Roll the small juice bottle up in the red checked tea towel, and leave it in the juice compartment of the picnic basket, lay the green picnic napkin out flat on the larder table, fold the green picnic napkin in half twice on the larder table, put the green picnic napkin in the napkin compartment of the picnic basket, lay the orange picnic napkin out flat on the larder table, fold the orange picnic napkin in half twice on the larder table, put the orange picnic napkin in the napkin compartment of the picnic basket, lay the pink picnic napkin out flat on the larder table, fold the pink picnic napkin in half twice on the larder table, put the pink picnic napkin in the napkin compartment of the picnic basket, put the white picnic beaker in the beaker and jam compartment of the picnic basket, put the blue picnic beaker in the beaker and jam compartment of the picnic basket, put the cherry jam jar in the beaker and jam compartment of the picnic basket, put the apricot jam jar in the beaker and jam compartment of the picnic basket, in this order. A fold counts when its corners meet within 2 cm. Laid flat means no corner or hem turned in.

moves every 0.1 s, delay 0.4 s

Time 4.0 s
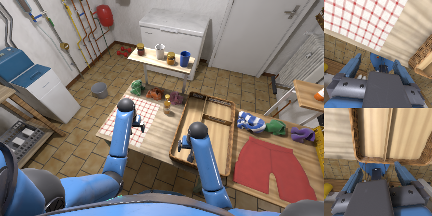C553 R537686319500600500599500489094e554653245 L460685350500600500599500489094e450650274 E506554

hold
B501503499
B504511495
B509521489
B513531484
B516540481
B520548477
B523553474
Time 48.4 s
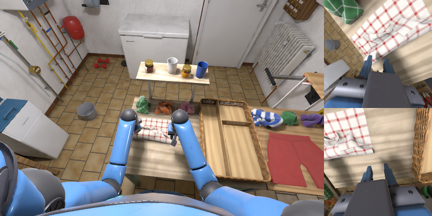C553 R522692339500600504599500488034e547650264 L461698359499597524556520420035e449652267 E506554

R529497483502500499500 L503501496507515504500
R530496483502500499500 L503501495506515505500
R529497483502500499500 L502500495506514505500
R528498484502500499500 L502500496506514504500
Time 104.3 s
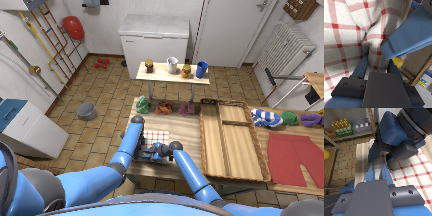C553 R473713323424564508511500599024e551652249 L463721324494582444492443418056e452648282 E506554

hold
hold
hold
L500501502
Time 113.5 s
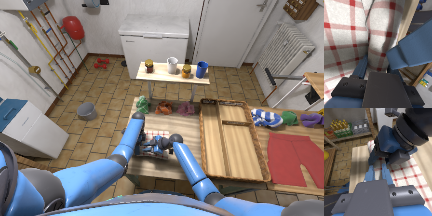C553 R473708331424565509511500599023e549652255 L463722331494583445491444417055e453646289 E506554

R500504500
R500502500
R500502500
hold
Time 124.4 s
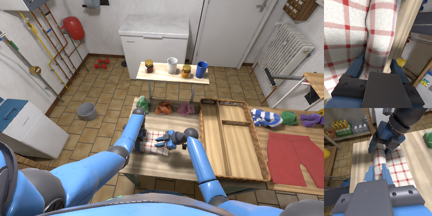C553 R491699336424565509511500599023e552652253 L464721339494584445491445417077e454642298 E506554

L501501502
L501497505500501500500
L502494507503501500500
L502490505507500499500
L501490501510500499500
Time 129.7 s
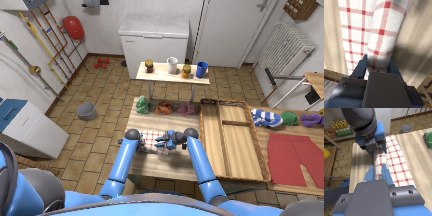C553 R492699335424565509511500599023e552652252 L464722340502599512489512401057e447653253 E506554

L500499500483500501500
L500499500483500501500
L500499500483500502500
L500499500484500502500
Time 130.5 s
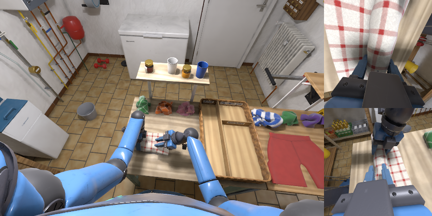C553 R492699335424565509511500599023e553652252 L464722340495590457490457410057e454645289 E506554

L499499500498500500500
hold
hold
hold
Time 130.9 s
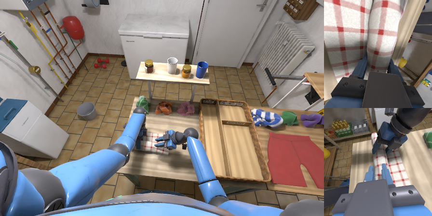C553 R492699335424565509511500599023e552652252 L464722340494584446491445417057e455641299 E506554

L501499500500500500523
hold
hold
hold
hold
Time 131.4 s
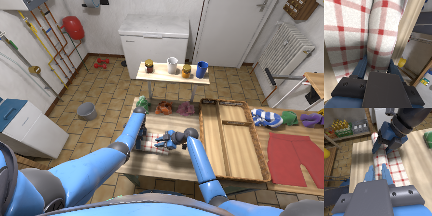C553 R492699335424565509511500599023e553652252 L464722340494583445491445417057e455640300 E506554

L499504500
hold
hold
L500503500
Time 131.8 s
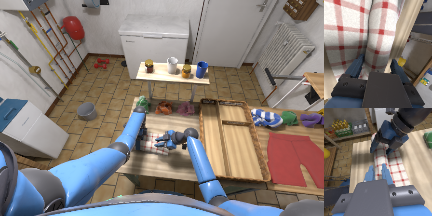C553 R492699335424565509511500599023e552652253 L464721341494583445491445417079e455640301 E506554

L500502501
L500500503
L501496506
L502493507503500500500
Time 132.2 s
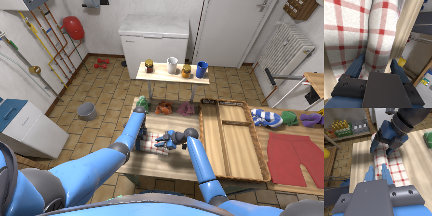C553 R491699335424565509511500599023e552652252 L464721340494583445491445417078e455640300 E506554

L502491505507500499500
L501492502511500499500
L500494500513499498500
L500496499515500498500
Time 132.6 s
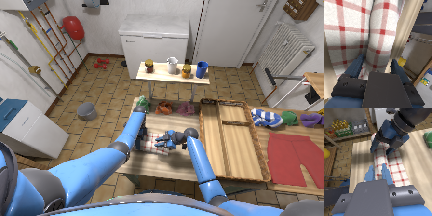C553 R492699335424565509511500599023e553652252 L465719342494584446491445417080e455640300 E506554

L500497499516500499500
L500498498516500499500
L499499498517500498500
L499499497516500498500
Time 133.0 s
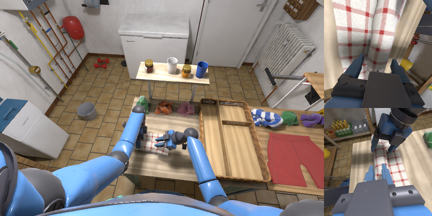C553 R492699335424565509511500599023e552652252 L465717343496591458490458410080e454645290 E506554

L499499497515500498500
L500500497516500498500
L500501497516500499500
L500501497516500499500
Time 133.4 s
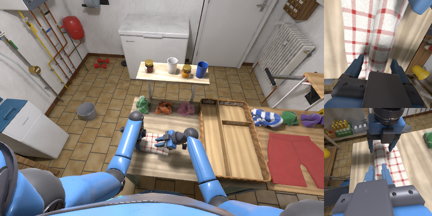C553 R492699335424565509511500599023e552652252 L465715342499599486489486402080e450651270 E506554

L500501499517500498500
L500502499517500498500
L500503499516500498500
L500505501514500499500
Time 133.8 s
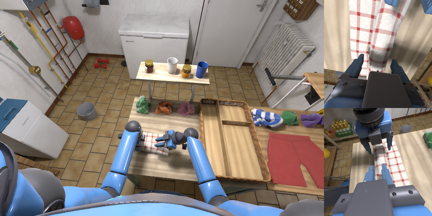C553 R492699335424565509511500599023e553652252 L465715341501599510489510401080e447653255 E506554

L500507502511500499500
L500509503508500499500
L500511505
L501509505501500500500
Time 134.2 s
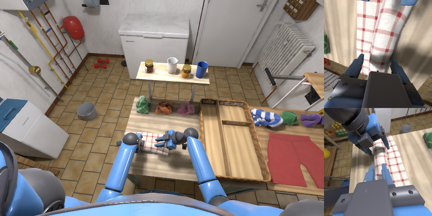C553 R492699335424565509511500599023e553652252 L465716341504594534490534407080e444652242 E506554

L501505503501500500500
L500502501
hold
hold
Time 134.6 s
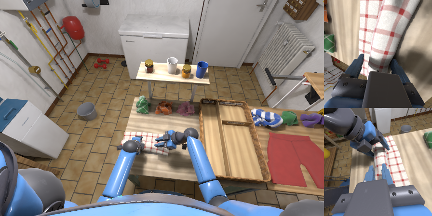C553 R492699335424565509511500599023e553652252 L465720342505590543490543410080e444651240 E506554

hold
hold
L500500499500500500494
L500501498
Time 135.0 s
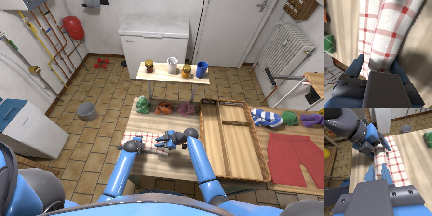C553 R492699335424565509511500599023e553652252 L465722343505590544490544411080e444652241 E506554

hold
hold
hold
L500500500500500500494
hold
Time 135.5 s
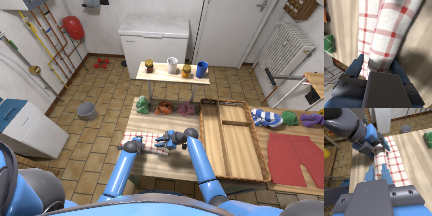C553 R492699335424565509511500599023e553652252 L465722342505590544490544411080e444651241 E506554

L500500500500500500494
hold
L500499500500500500494
hold
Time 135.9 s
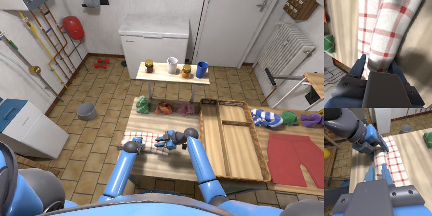C553 R492699335424565509511500599023e553652252 L465722342505590544490544411068e444651241 E506554

L500500500500500500494
hold
L500499500500500500494
hold
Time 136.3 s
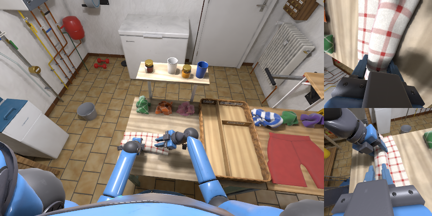C553 R492699335424565509511500599023e553652252 L465722342505590544490544411057e444651241 E506554

L500500500499500500500
L500500499498500500500
L499500499495500500500
L499500499491500501500
L499500499488500501500
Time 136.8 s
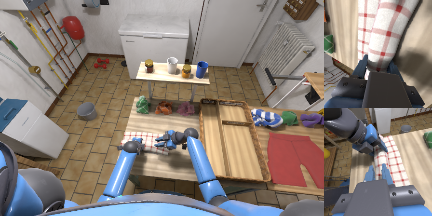C553 R492699335424565509511500599023e553652252 L465722342505590543490544411056e444651241 E506554

L499500500486500501500
L500500500484500502500
L500500499483500502500
L500500499483500502500
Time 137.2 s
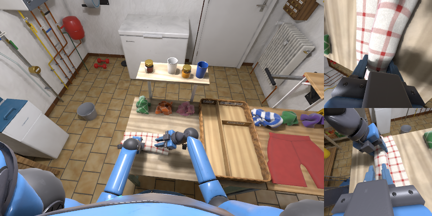C553 R492699335424565509511500599023e553652252 L465722342504593536490536407056e445652244 E506554

L500500500483500502500
L500500500482500502500
L500500499483500501500
L500500499483500501500
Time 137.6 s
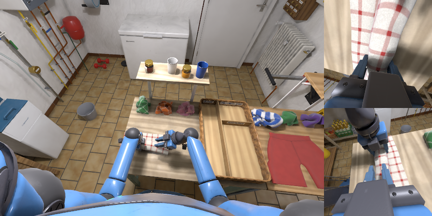C553 R492699335424565509511500599023e553652252 L465722342502599513489513401056e448653257 E506554

L500499499483500502500
L500499500483501502500
L500499500484501502500
L500499500485500502500
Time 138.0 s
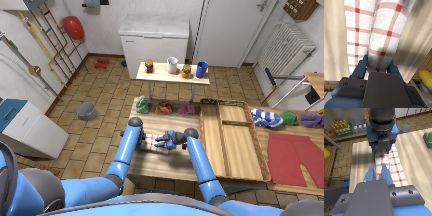C553 R492699335424565509511500599023e552652252 L465722342499599486489486402056e451651272 E506554

L500499501486500501500
L500499500489500501500
L500498499492500501500
hold
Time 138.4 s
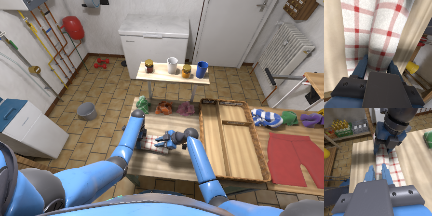C553 R492699335424565509511500599023e553652252 L465722342496592461489461409056e454646289 E506554

L500499500499500500500
hold
hold
hold
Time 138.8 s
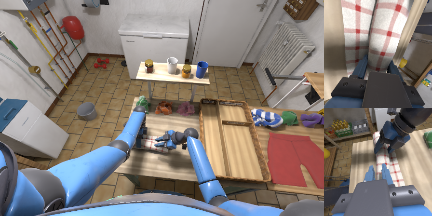C553 R492699335424565509511500599023e553652252 L465722342494583445491445417056e456638303 E506554

hold
hold
hold
hold
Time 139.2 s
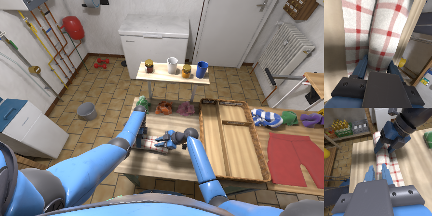C553 R492699335424565509511500599023e553652252 L465722342494583445491444417056e456638304 E506554

L500499500499500500524
hold
L500498500500500500500
hold
L500499500
hold
